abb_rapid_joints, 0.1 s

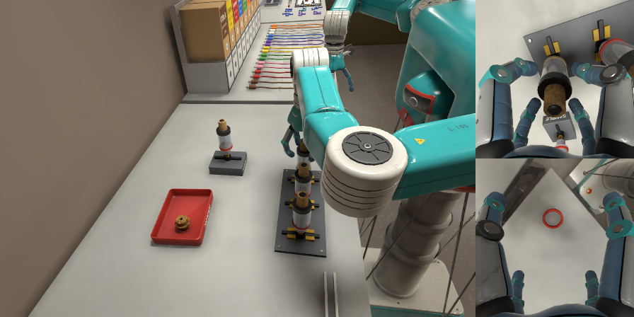R joints 67 78 -61 140 92 -87 -11, 307 -270 95, 0 0 -100, 4 100 0, 126, tips 0 -73 123, 72 0 123, 0 72 123, -72 0 123. L joints 81 42 -64 110 -89 96 -160, 396 107 117, -1 0 -100, -44 90 0, 56, tips 0 35 123, 35 0 123, 0 -34 123, -35 0 123. Torso joints 452. Base. Camera 425 689 564, 19 -76 -63, -98 -16 -10
T_ROB_R: MoveAbsJ [67.3,78.1,-61.0,139.7,92.5,-86.8,-11.5], vmax, fine, tool0;
T_ROB_R: g_MoveTo 126.1;
T_ROB_R: Set_thumb [0.0,-72.6,123.2];
T_ROB_R: Set_index [72.4,0.0,123.3];
T_ROB_R: Set_middle [0.0,72.4,123.3];
T_ROB_R: Set_ring [-72.4,0.0,123.3];
T_ROB_L: MoveAbsJ [80.8,41.8,-63.8,110.2,-89.4,96.3,-160.0], vmax, fine, tool0;
T_ROB_L: g_MoveTo 55.5;
T_ROB_L: Set_thumb [0.0,34.5,122.8];
T_ROB_L: Set_index [34.5,0.0,122.9];
T_ROB_L: Set_middle [0.0,-34.4,122.9];
T_ROB_L: Set_ring [-34.7,0.0,122.7];
Set_torso [452.3];
Set_base [0.0,0.0,0.0];

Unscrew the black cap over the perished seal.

T_ROB_L: MoveAbsJ [80.8,41.9,-63.8,110.3,-89.4,96.4,-162.3], vmax, fine, tool0;
T_ROB_L: Set_thumb [0.0,34.6,122.7];
T_ROB_L: Set_index [34.6,0.0,122.9];
T_ROB_L: Set_middle [0.0,-34.0,122.8];
T_ROB_L: Set_ring [-34.0,0.0,123.5];
Set_base [0.3,0.0,0.0];
